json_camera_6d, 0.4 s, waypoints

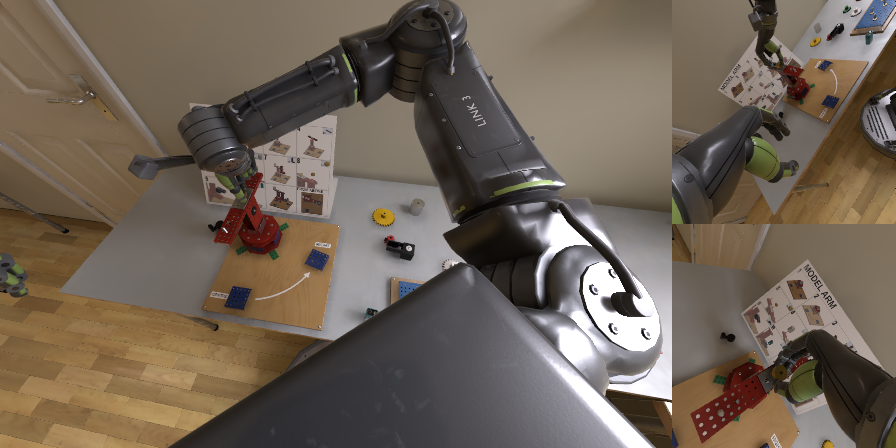R -216 -72 506, -1 57 82, -39 -76 52, 17, tips 14 28 124, 24 60 125, 6 59 125, -10 41 59, -21 40 53. L -466 106 298, 0 57 82, -58 67 -47, 40, tips 15 -19 125, 23 -74 125, 6 -75 126, -10 -40 66, -21 -39 60. Base. Head -30 55. Camera 1389, 0 -57 -82
{"right": {"position": [-0.216, -0.072, 0.506], "rotation": [-0.920, 0.316, -0.231, -0.391, -0.757, 0.523], "gripper": 0.017, "thumb": [0.014, 0.028, 0.124], "index": [0.024, 0.060, 0.125], "middle": [0.006, 0.059, 0.125], "ring": [-0.010, 0.041, 0.059], "little": [-0.021, 0.040, 0.053]}, "left": {"position": [-0.466, 0.106, 0.298], "rotation": [0.816, 0.476, -0.328, -0.578, 0.669, -0.467], "gripper": 0.040, "thumb": [0.015, -0.019, 0.125], "index": [0.023, -0.074, 0.125], "middle": [0.006, -0.075, 0.126], "ring": [-0.010, -0.040, 0.066], "little": [-0.021, -0.039, 0.060]}, "base": [0.000, 0.000, 0.000], "head": [-0.520, 0.962]}

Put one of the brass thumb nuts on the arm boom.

{"right": {"position": [-0.216, -0.072, 0.506], "rotation": [-0.893, -0.370, 0.255, 0.449, -0.732, 0.512], "gripper": 0.003, "thumb": [0.016, 0.031, 0.124], "index": [0.023, 0.057, 0.125], "middle": [0.006, 0.058, 0.125], "ring": [-0.010, 0.042, 0.061], "little": [-0.021, 0.040, 0.055]}, "left": {"position": [-0.466, 0.106, 0.298], "rotation": [0.810, 0.484, -0.332, -0.587, 0.666, -0.461], "gripper": 0.040, "thumb": [0.015, -0.018, 0.125], "index": [0.023, -0.075, 0.125], "middle": [0.006, -0.075, 0.125], "ring": [-0.010, -0.040, 0.066], "little": [-0.021, -0.039, 0.060]}, "base": [0.000, 0.000, -0.001], "head": [-0.511, 0.960]}
